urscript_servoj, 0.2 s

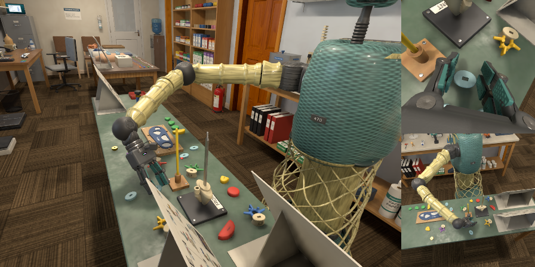R joints 88 50 77 82 132 69 -87, 804 -233 791, -18 62 -76, 96 28 0, 46. Torso joints 555. Base. Camera 1103 365 1316, -57 -70 -44, -78 62 3
servoj([1.5408, 0.8678, 1.3520, 1.4370, 2.3084, 1.2042, -1.5172])
rq_move(151)
set_torso([0.555])
set_base([0.000, 0.000, 0.0000])

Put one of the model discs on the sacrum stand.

servoj([1.6087, 0.9039, 1.3521, 1.4974, 2.3038, 1.1836, -1.3893])
rq_move(173)
set_base([0.000, 0.000, 0.0002])
